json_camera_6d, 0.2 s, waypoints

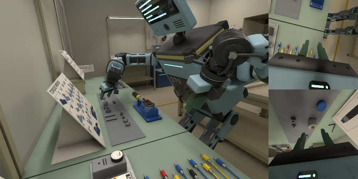R -201 49 943, -39 70 60, -65 25 -72, 52. L 197 57 454, -11 73 67, 94 -15 31, 30. Base. Camera 368, -6 -96 -28
{"right": {"position": [-0.201, 0.049, 0.943], "rotation": [0.654, 0.669, -0.353, -0.648, 0.254, -0.718], "gripper": 0.052}, "left": {"position": [0.197, 0.057, 0.454], "rotation": [-0.327, -0.666, 0.671, 0.938, -0.146, 0.313], "gripper": 0.030}, "base": [0.000, 0.000, 0.000]}

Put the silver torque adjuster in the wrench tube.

{"right": {"position": [-0.202, 0.051, 0.942], "rotation": [0.655, 0.668, -0.354, -0.648, 0.254, -0.718], "gripper": 0.052}, "left": {"position": [0.197, 0.057, 0.454], "rotation": [-0.327, -0.666, 0.671, 0.938, -0.146, 0.313], "gripper": 0.030}, "base": [0.000, 0.000, 0.000]}
